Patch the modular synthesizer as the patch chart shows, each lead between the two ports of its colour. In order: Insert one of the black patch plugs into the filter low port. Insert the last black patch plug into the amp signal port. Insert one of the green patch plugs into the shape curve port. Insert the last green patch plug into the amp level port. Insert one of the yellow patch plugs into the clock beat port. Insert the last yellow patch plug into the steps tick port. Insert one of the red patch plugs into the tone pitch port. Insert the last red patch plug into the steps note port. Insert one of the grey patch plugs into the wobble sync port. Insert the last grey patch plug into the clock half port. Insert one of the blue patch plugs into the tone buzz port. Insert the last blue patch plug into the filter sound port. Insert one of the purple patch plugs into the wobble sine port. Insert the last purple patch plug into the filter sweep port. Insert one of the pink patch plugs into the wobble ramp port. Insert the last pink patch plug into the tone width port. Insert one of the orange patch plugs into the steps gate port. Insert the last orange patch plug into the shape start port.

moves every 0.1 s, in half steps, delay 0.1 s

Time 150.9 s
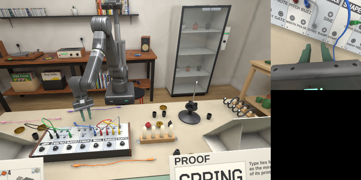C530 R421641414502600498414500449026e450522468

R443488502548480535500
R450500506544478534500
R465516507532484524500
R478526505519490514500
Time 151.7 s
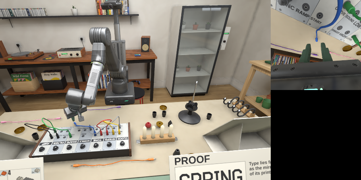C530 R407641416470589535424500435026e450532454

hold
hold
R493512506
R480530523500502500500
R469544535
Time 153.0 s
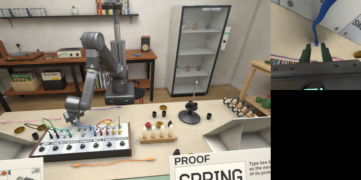C530 R395663431472589535423500437026e440539450

hold
hold
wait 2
R499502496500500500474
hold
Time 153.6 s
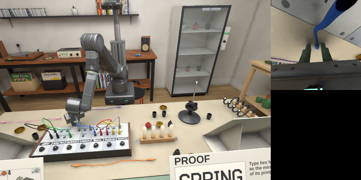C530 R394664431472589534423500437026e439540449

hold
hold
hold
hold
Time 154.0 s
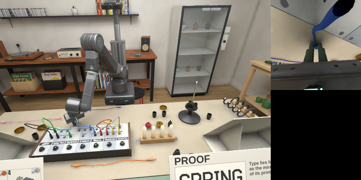C530 R394664431472589534423500437010e439540449

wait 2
R502482491495502495500
R503460485488504490500
R503452477474510481500
R507456466461518471500
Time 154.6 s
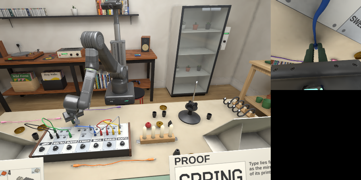C530 R395658429477593528421500439010e439533456

R508450461455524469500
R507444456453526469500
R509446437449526470500
R511454418447524472500
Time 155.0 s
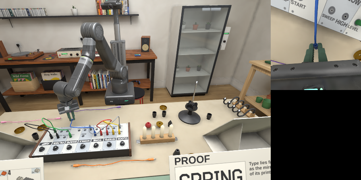C530 R396647420502600495411500454010e435524469

R510460402444520475500
R509466396442518477500
R508482402444516479500
R506502413449514482500
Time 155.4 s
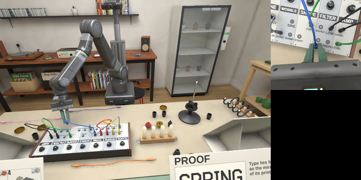C530 R398638400515587453405500469010e432524471

R501524438463510489500
R500536463478506494500
R502528481489504498500
hold
